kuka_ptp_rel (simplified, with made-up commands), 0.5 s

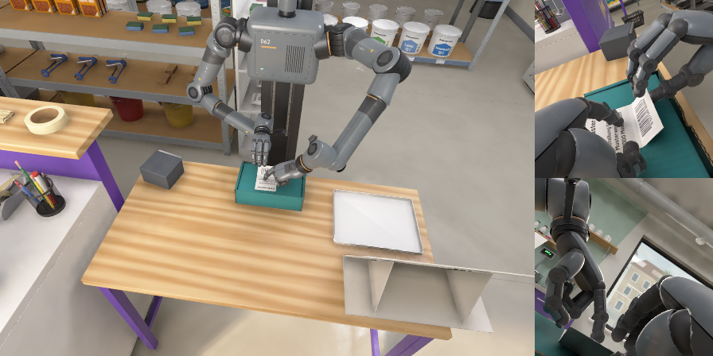R joints 3 34 -65 109 -81 -65 108, 458 -23 907, 83 7 -56, 56 -4 82, 10, tips 16 33 124, 25 60 124, 6 60 124, -14 60 121. L joints 94 51 -127 88 -10 36 101, 511 59 884, -25 -2 -97, -22 98 4, 4, tips 35 -56 109, 30 -112 119, 6 -41 64, -13 -37 59. Torso joints 672. Base. Camera 1311 75 1752, -68 -6 -73, -13 99 3

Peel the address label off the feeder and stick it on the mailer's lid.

R: PTP_REL {A1 -2.46, A2 -0.98, A3 1.61, A4 7.32, A5 13.38, A6 1.48, A7 -14.03}
R: GRIP(6.5)
L: PTP_REL {A1 -0.17, A2 -0.09, A3 0.04, A4 -0.22, A5 0.06, A6 0.08, A7 -0.11}
L: GRIP(3.0)
